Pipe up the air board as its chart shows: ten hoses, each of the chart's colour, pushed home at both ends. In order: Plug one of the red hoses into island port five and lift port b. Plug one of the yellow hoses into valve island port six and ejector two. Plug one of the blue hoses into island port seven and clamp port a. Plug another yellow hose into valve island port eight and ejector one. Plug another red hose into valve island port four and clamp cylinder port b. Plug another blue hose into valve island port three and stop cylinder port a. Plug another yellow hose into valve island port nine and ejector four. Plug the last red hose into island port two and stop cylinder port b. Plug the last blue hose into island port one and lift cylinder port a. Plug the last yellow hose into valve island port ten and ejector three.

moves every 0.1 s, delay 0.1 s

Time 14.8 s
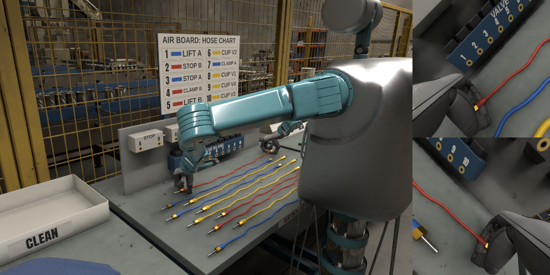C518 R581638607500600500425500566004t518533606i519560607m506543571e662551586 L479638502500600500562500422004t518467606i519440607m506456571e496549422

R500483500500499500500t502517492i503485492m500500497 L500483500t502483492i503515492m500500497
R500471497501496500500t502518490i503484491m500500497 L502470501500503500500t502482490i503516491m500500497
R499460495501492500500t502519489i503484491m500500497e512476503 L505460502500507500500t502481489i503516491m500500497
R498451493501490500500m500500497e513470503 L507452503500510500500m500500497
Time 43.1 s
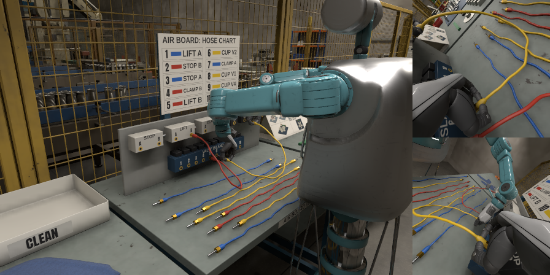C518 R556594586499600501430500429001t519535606i519558607m506545563e639535587 L521627551475595482441471425002t519465605i518442607m507455563e515547477

hold
hold
R498500502500499500500 L499500501500502500500
R497499503 L497500502500503500500
R496499503 L497500503
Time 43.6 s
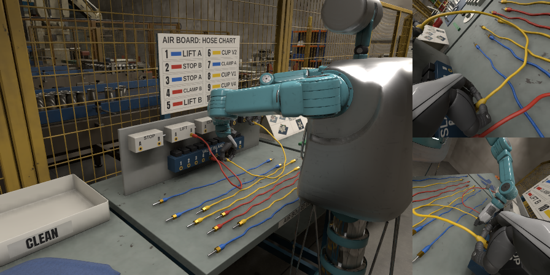C518 R556593586499600502430500429001t519535606i519558607m506545563e638535587 L521626551475595483440471426002t519465605i518442607m507455563e515547477

R496500503 L496499503499501500500
R496500504 L496499504
R496499504 L496499504
Lt501483490i504517490
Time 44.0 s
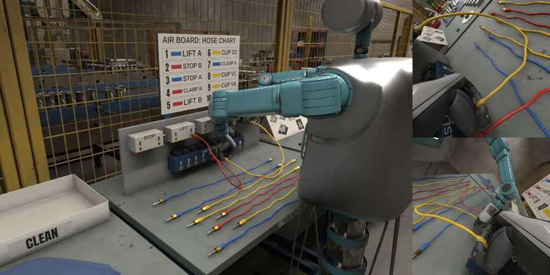C518 R554593588499600501430500428001t519535606i519558607m506545563e635535586 L520626553475595482438470427002t519465605i518442607m507455563e517548479

hold
R500500500
Re500497500
hold
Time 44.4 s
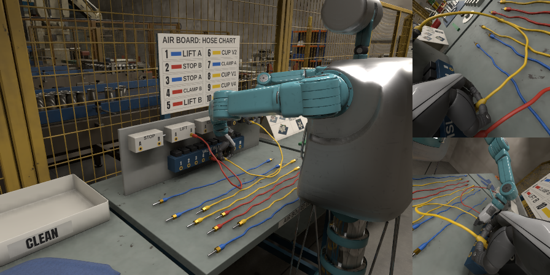C518 R553593588499600501430500428001t519536606i519558607m506545563e635535586 L519626553475595482438470427002t518465605i518442607m507455563e518548480

hold
hold
R500499501t501515492i503485491 L499499500501502500500t500485492i503515491
R499499501t500513493i502487492 L499498500501504501500t500487493i503514492
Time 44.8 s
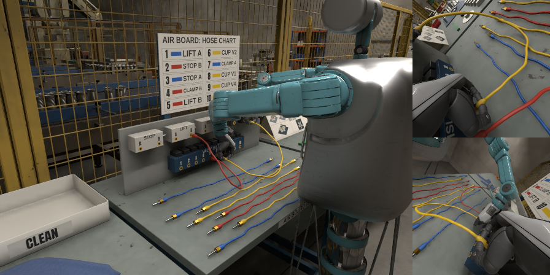C518 R553593588499600501430500428001t519536606i519558607m506545563e635534586 L519626553475595482438470427002t518465605i518442607m507455563e518548480

R499498501t500512494i502488493 L499498500501504501500t500488494i502512493
R499498500t500511494i501489494 L499498501502504501500t500489495
R498498499t500511495 L499497501502505502500t500490495i502511494
R498498500t501510495i502490495 L499497501503505503500
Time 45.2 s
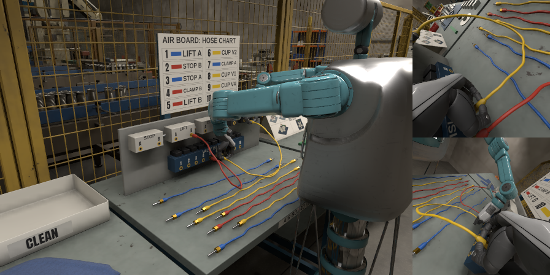C518 R553593588499600501430500429002t517535606i518558607m506545563e635534586 L518626553473595486435471430002t518465606i518442607m507455563e517548479

R498499502 L499497501503505503500t501490495i502510495
R498499502t501510495i502491495 L497497502504505504500
R497499503 L496498503504504504500
R496499505 L496499504504502504500t500491495
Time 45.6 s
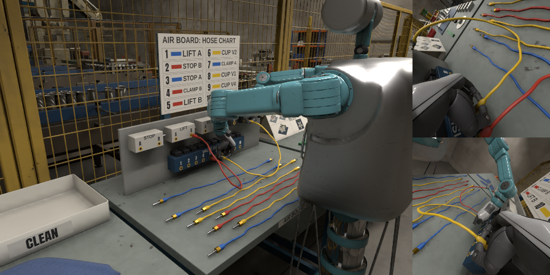C518 R552592589499600501430500428002t518535606i519558607m506545563e634534586 L518625554467594492431470434002t518465606i518442607m507455563e515547477

R496500504 L496499504i502509495
hold
hold
hold
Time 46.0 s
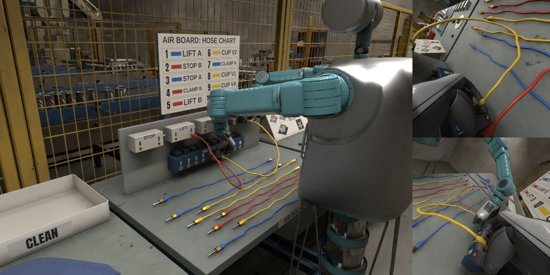C518 R551592590499600501430500428002t518535606i519558607m506545563e632534585 L516624555464593496431470434002t518465606i519442607m507455563e515547477

Rt500507496i501493497 Lt500493497i501507497
Rt500502499i500498499 Lt500498499i500503499
Rt500499500i500501500 Lt500501500i500499500
Rt500499500 Lt500501500
Rt500498500i500502500 Lt500502500i500498500
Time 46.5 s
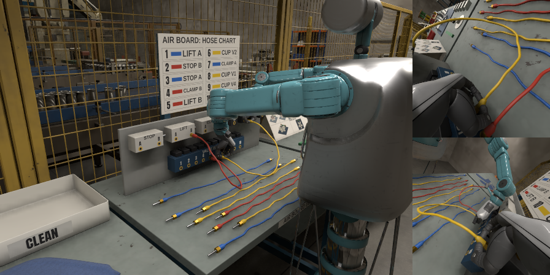C518 R551592590499600501430500428004t519533607i519559607m506545563e632534585 L516624555464593496431470434004t518467606i519441608m507455563e515547477

Rt500498500i500502500 Lt500503500i500498500
Rt500496501i500503500 Lt500504501i500497499
Rt500498500 Lt500502499i500497499
Ri499502500m500499505 Li500498500
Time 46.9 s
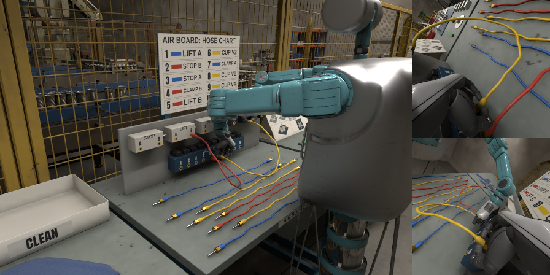C518 R551592590499600501430500428009t519530607i519563608m506545563e632534585 L516624555464593496431470434009t518470607i519437607m507455563e515547477

Rt499500499m500500506 Lt499500499i499499500m500501504
R501500499i499501500m500500506 L501501499m500502507
R504500496m500500506 L504501496m500502507
R507501493500501500500m500499505 L507501493501499500500t500500501m499501507e493493494
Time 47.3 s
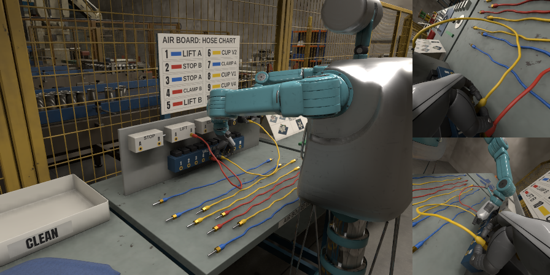C518 R552592589499600501430500428010t518530606i518564608m506544570e633534586 L517624555464593496431470434009t517470606i518436607m507457569e514547477

R508501491m500499504 L508501492501498500500
R508501491m500500502 L508501492m500500503
L505501495500499500500
Rm500500501 Lm500499501
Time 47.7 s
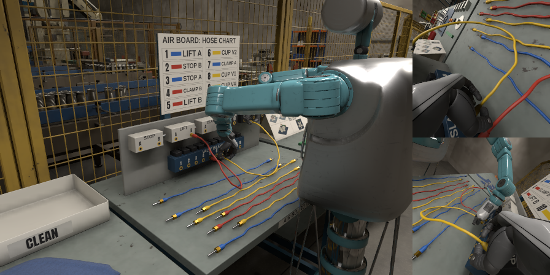C518 R555592586499600502430500429009t518530606i518564608m507543573e637534587 L520625552464593496432471433009t518470607i518436607m506457573e512544475

R500500500 L500500500
Rt500503500i500497500 Lt500497500i500502501
Rt500505500i500495500 Lt500495500i500504501
hold
Ri501495500 Li501505500
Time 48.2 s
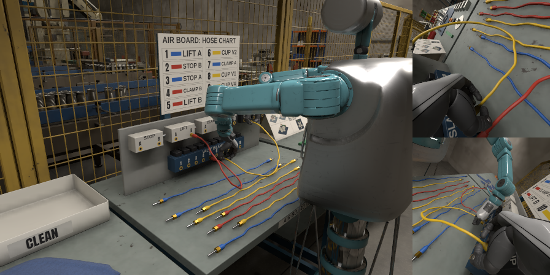C518 R555592586499600501430500429006t518532606i518562608m507543574e637534587 L520625552464593496432471432006t518468607i518438608m506456574e512544474

Rt500502500i501495500 Lt500498500i501506500
Ri501495500
Rt500502500i500495500 Lt500498500i500506500
Rt500503500i500495500 Lt500498500i500506499
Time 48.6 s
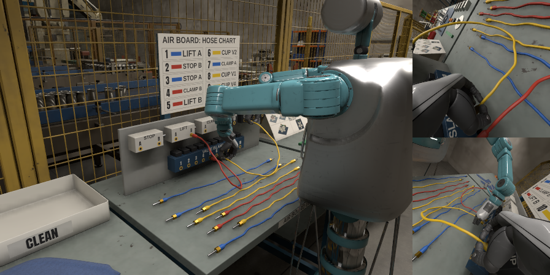C518 R555592586499600501430500429000t518535607i519556608m507543574e637534587 L520625552464593496432471432000t518465607i519444609m506456574e512544474

Ri500495500 Lt500497500i501506499
Rt500504500i501495499 Lt500496499i501506498
Rt500505499i500499499 L499500500t500500499i500502499
R497500503t500505497i501495497 L496500503t501492495i502509494m500500499
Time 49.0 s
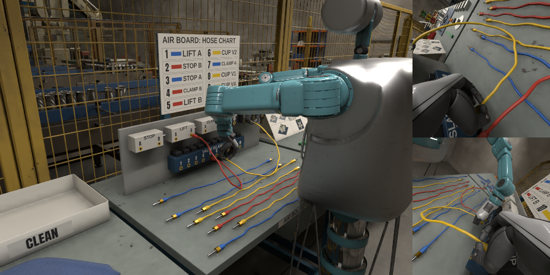C518 R555592586499600501430500429000t518536608i519553609m507543574e637534587 L520625552464593496432471432000t518464608i519447609m506456574e512544475

R494500506t502513492i503487491m500500497 L493500507t502484490i504516489m500500497
R491500508t502519487i504481486 L492500508t502479487i504520485
R491500510t503520486i505480485m500500497 L491501509m500500497
R490500511m500500497 L489500510m500500497
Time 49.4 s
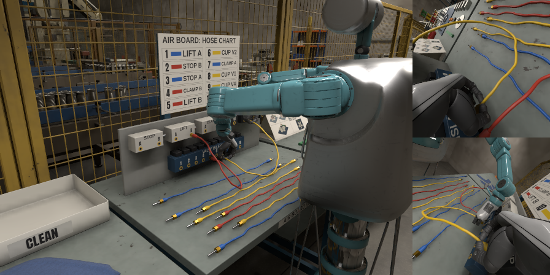C518 R553592587499600501430500429000t518537607i519553608m507543572e635535586 L519625553464593496432471433000t518464606i520447608m506456571e513545476

R490500512500501501500i504482487m500500497e489498497 L487500511i504519486m500500497
R492500510m500500497 Lm500500497
Rm500500497 Lm500500497
Rm500500497 Lm500500497
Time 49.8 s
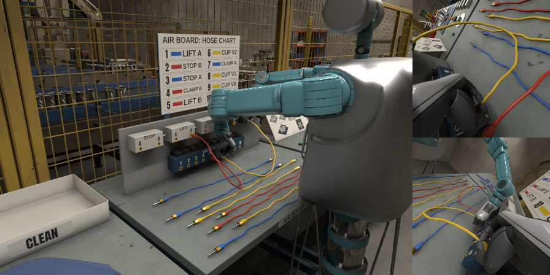C518 R551592589499600501430500429000t518538606i519552608m507544568e631534585 L517625555464593496432471433000t518464606i519448608m506456568e515547478

Rm500500497 Lm500500497
Rm500500497 Lm500500497
R496500506
R497500504t502517489i504484489 L496500503t502482489i504516488m500500499
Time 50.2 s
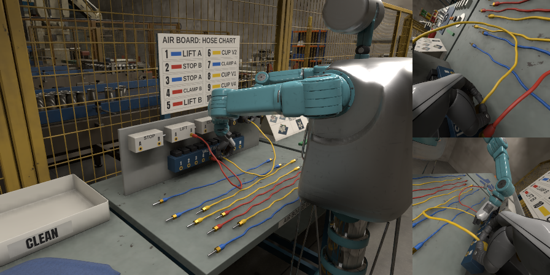C518 R551592589499600501430500429000t518538606i519552608m507544565e631534585 L517625555464593496432471433000t518464606i519448608m506456564e515547478

R500500501t501508494i502494494m500500502 L499500500t501491495i502506494m500500504
R501500499t500497499i500506499m500500507 L500500499t500502499i499494499m500501505
Rt499493501i498511500 L500500500t499506501i498490500m500500509
R502494498t499492502i497512501m499500506 L502494498t499507502i496489501m500500507
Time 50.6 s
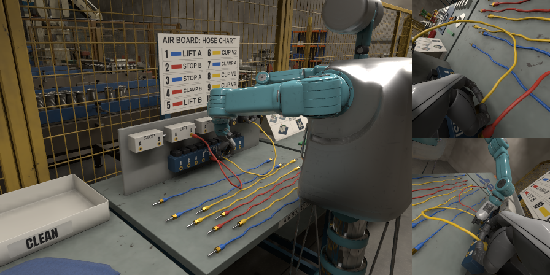C518 R552592589498600501429500429000t519537606i521553607m507543566e633534586 L517625555464593496432471432000t519463605i521446607m506456567e514546477

R505484494t498494501i497508501m499500505 L506484494t499506502m500500506
R509479491t500498500i499502500 L509472490t500502500i499498500m500500502e488476492
R510480490t500501499 L510461490m500500501e488469491
R510484491 L509452491i500501500e489466489
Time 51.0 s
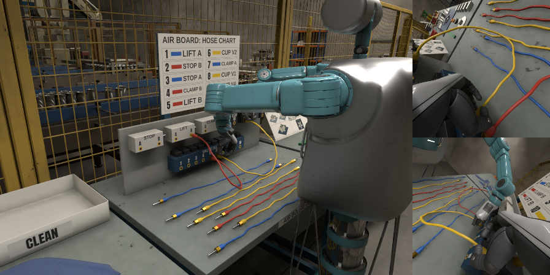C518 R553587587498600501429500429009t517530607i518565608m506543574e637531587 L519618553464593496432471432009t517470607i517436608m506457574e511541474

R509487492 L508447491t500499500i500501500e491465489
R508489491i500499500 L508445490
R509489492 L507444489500499499500
R510490493500504500500 L500448484500496499500i500502499
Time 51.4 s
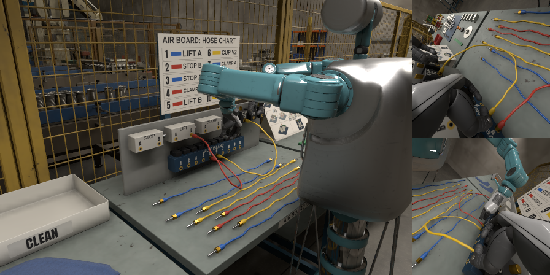C518 R558581583498600501429500429008t518531606i518564608m506543574e642528588 L523597549463593496433471432008t518469606i518437608m506457574e507526469

R512492495499509500500t500503499i501496498m500500498 L489456475501491498500t500497499i500504499m500500498
R513495497499513500500t500501500i500498499m500501500e523491501 L477470466502487497500t500499499i500501499m500499500e483480458
R513498500500517500500t500505498i501495498m500500498 L467486461503483497500t501496498i501504498m500500499e482489451
R512500502500518500500t500499501i500500501m500500501 L462496459503481497500t500501500i500500501m500500501e484495449
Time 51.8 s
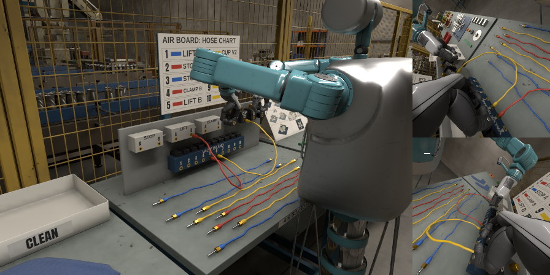C518 R563578581499600501422500438005t518532606i518562607m506543573e650525588 L519578539466594495440474424005t518467606i518439607m506457573e502516456

R512501503499518500500t500503499i500496499m500500499 L461501458503481497500t500498499i500504499m500500499e487500448
R512501503499519500500t500499501i500500501m500500502 L461501459504481497500t500500501i500500501m500500501
R512502502500519500500t500502499i500498499m500501501 L461502458504481497500t500498500i500502499
R512501502500519500500t501505498i501494498m500500498 L461501459504481497500t500494498i501505498m500500498
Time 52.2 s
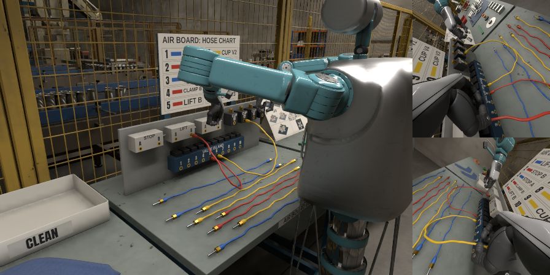C518 R568578582499600501408499461002t518534605i518559607m506543573e660523588 L503578521472596491463481409002t518466605i518441607m506456573e496515434

R512501503499519500500t500500501i500499500m500500501 L461501459503481497500t500500501i500500501m500500501e501508453
R512501503499519500500t500503499i500497499m500500499 L461501459503481497500t500497499i500503499m500500499e504508456
R512501503500518500500t499499502i499502502m500500502 L461501459503481497500t500502502i500498502m500500502e507508456
R512501502500518499500t499500500i500499500 L461502458503481497500t500500501i500501500e509510458
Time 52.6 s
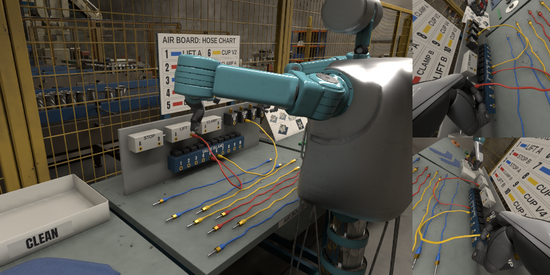C518 R573579583499600501400499492000t518537605i519557606m506543573e670521586 L485578501480598490492489401000t518463605i519443607m506457573e497520408

R512501503499519499500t501504498i501495498m500500498 L461501458504481497500t500496499i501504499m500500499e510512463
R512502503499519500500t500499500i500500501m500501501 L462503459504481497500t500501500i499500500m500500501e511511467
R511507502500519500500t501503499i501497499m500501499 L464506461503481497500t500496499i500503499m500500499
R510513502500519500500t500499502i500501502m500500502 L469513466503481497500t500500501i500499501m500500501
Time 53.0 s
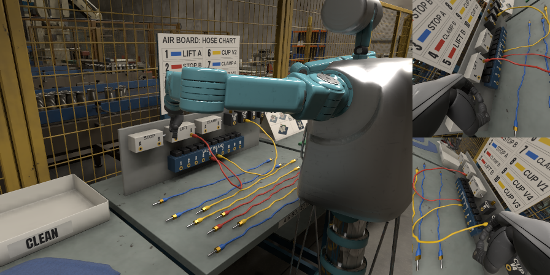C518 R578579584500600500401500516000t518538604i519555606m506543572e674521585 L471579485487599492516494402000t518462605i519445606m507457573e501524397

R508521502500519500500t500501500i500498499e500503500 L473521472503481497500t500499500i500502500
R506531501500519500500t500505498i500495498m500500498 L480532479504481497500t501496498i501505498m500500498
R503541500500519500500t499500501i499501501m500500501 L486542486504481497500t500501501i500499501m500500501
R501550499499518500500 L493549492504482498500e499506502
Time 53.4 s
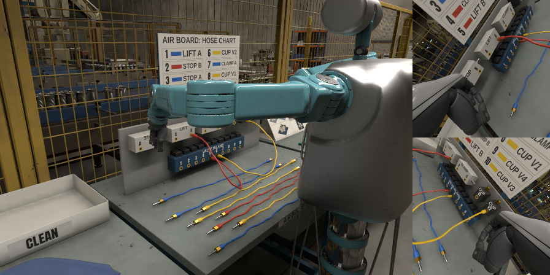C518 R582590585500600501411499545000t518540605i519553606m506543573e673525586 L460590472495600495546498411000t518460605i519447606m507457573e504530389

R499554499499517500500t500498502m500500502 L498554498503483498500
R498555498500516500500t500496501i499503501 L502555501503485498500t499503501i499496501
R498554497500514500500t500497500i500503500 L503554502503487498500
R497546497500510501500t500495500i499505500 L503546504503490499500t500506500i499495500
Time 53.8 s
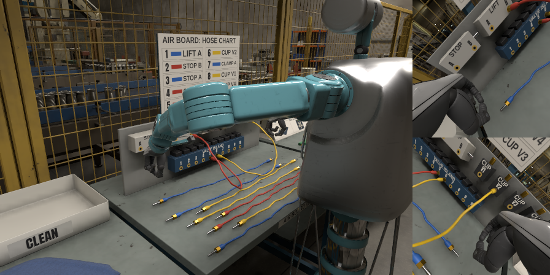C518 R581613584500600500424501565000t518537607i518557608m506543574e663536588 L459613471499600498566499425000t518463607i519443608m507457574e502534394

R496536496t500492501i499507499 L504537504t500508501i499493499
R497524496i499506500 L505524504
Rt500496500 L502511502t500504500
R499502499 L500502501500500500500i500499500
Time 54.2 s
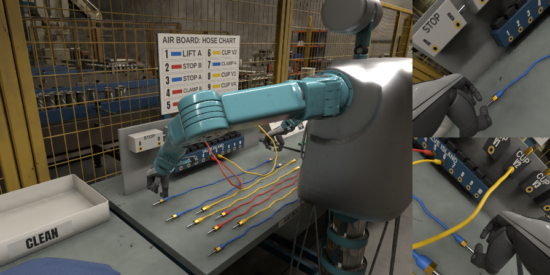C518 R580626583500600500429500570009t517530607i518564608m506543574e659543588 L461626472500600500570500429009t518470607i518436607m507457574e500538398

Re498496501
hold
hold
R499501499 L499502510500499500500
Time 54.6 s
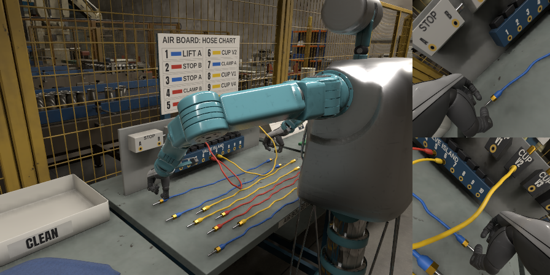C518 R580626583500600500429500570009t517530607i518564608m506543574e658542588 L461627472500600500571500429010t518471607i518435607m507457574e500538399

R498503498 L498505520
R493510494500501499500 L501511521
R489517490 L505516515
R489519489501501500500 L506517510e497508514
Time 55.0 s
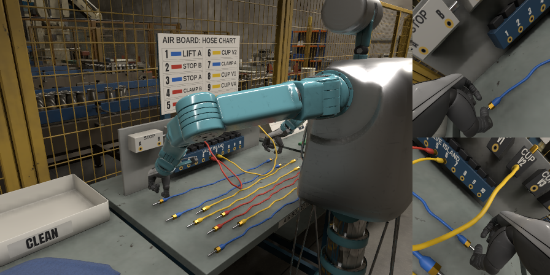C518 R579628581500600500429500570009t517530607i518564608m506543574e656543588 L460629479500600500571500430010t518471607i518436607m507457574e498540404

R491518491 L505517506
R494517494500501500500 L504515504
R497514497 L503514503
R499508499 L501509501
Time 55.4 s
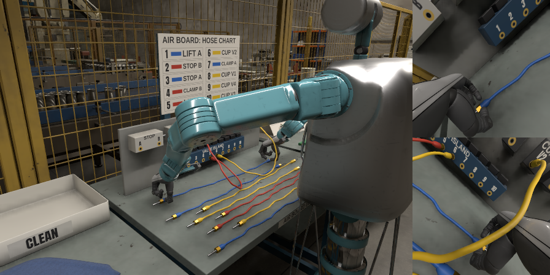C518 R575636578500600500430500571009t517530607i518564608m506543574e649549587 L463636482500600500571500430010t518471607i518436607m507457574e497544409

R500503500
hold
Rt500503500i500497500 Lt500497500i500502501
Rt500505500i500495500 Lt500495500i500504501
hold
